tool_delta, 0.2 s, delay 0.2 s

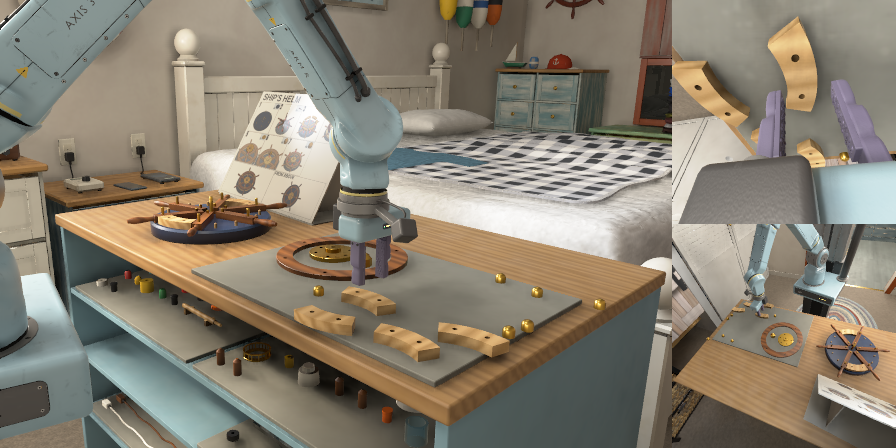R 37 276 780, -1 100 0, 72 1 69, 36. Base. Camera 332, 0 25 97, 100 -1 0

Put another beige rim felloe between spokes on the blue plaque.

R498499504500500500500 B500500500
